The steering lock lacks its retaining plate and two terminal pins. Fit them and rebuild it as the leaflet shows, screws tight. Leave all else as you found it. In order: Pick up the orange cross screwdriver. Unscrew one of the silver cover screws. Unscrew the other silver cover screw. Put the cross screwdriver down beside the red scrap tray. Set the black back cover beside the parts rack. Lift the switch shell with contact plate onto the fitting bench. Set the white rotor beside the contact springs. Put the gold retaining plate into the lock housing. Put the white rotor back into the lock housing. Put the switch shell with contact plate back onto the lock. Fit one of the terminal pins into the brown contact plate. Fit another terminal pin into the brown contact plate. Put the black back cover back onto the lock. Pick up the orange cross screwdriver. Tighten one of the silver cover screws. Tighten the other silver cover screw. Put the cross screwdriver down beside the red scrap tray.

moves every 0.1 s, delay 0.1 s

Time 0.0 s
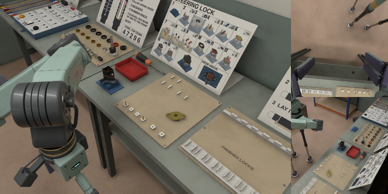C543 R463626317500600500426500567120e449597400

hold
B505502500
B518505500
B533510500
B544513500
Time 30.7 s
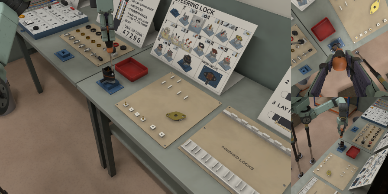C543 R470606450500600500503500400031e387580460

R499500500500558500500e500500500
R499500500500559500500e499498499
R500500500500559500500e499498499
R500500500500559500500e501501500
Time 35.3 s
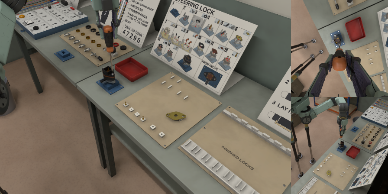C543 R470606450500600500598500522031e386578458

R500501500500559500500e500500500
R500500499500558500500e500499500
R500499500500559500500e500499500
R500500500500559500500e501502501
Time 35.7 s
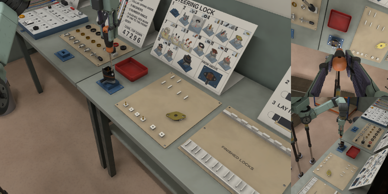C543 R470606450500600500579500438031e387580460

R500500500500557500500e500500500
R500500499500559500500e498496498
R500500499500559500500e499500500
R500499500500558499500e499501500
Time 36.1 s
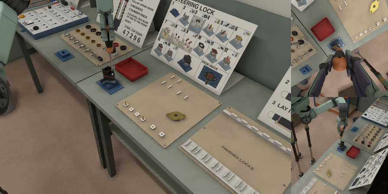C543 R470606449500600500503500400031e387580460

R500499500500558500500e500503501
R499500500500559500500e500500500
R499500500500559500500e499500500
R499500501500558500500e500501501
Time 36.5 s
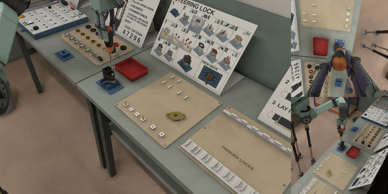C543 R470606449500600500425500433031e387580460

R500500501500558500500e499498499
R500500500500559500500e500500500
R500500500500560500500e500501500
R500500500500554500500e501501501
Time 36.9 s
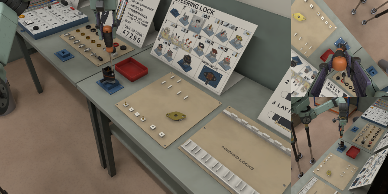C543 R469606450500600500401500514031e387580460

R500500500500534500500
R500499500500513500500
hold
hold
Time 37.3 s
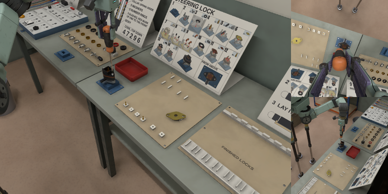C543 R469606450500600500415500553031e387581460

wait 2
R500503500e498498499
R500506500500496500500
R500504500500476500500
R500501500500454500500
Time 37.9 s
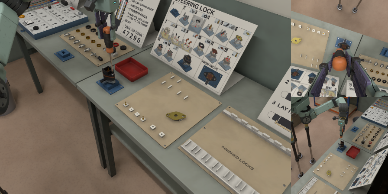C543 R469607450500600500414500551031e387581460

R500501500500443500500
R500501500500441500500
R500501500500442500500e496489493
R501501500500442500500e500501500
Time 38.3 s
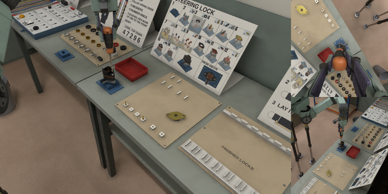C543 R469607450500600500403500477031e383573456

R501501500500442500500e501503502
R501501500500442500500e500500500
R500501500500441500500e500502501
R500501500500441500500e500500500
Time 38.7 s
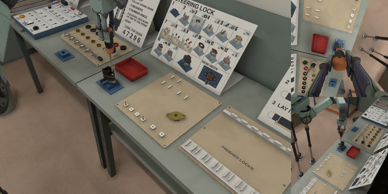C543 R470607449500600500454500411031e383572456

R501501500500442500500e500498499
R501501500500441500500e501501501
R500501501500442500500e501503502
R500501501500441500500e500501500
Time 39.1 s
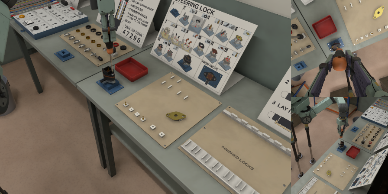C543 R470607450500600500538500408031e383572456

R500501501500441500500e500503501
R500501500500440500500e500500500
R500501500500441500500e499498499
R500501500500441500500e500501501
